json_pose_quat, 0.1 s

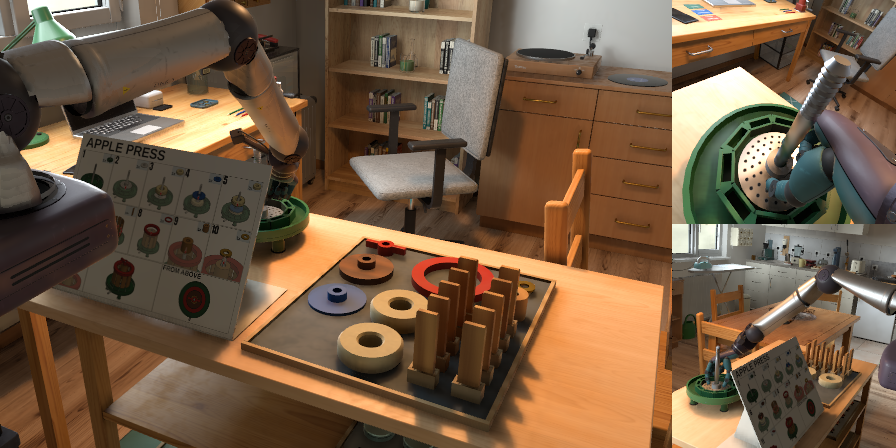R 733 75 70, -11 33 -94, 94 34 1, 29, tips 14 16 124, 15 77 125, 6 44 67, -10 41 58, -22 41 54. Base. Camera -425 -663 651, 82 39 -41, 43 -90 1
{"arm": {"position": [0.733, 0.075, 0.070], "rotation": [0.144, -0.565, -0.805, -0.107], "gripper": 0.029, "thumb": [0.014, 0.016, 0.124], "index": [0.015, 0.077, 0.125], "middle": [0.006, 0.044, 0.067], "ring": [-0.010, 0.041, 0.058], "little": [-0.022, 0.041, 0.054]}, "base": [0.000, 0.000, 0.000]}

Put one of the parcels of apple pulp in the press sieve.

{"arm": {"position": [0.733, 0.073, 0.072], "gripper": 0.030, "thumb": [0.015, 0.016, 0.124], "middle": [0.006, 0.044, 0.072], "ring": [-0.010, 0.040, 0.062], "little": [-0.022, 0.040, 0.058]}}
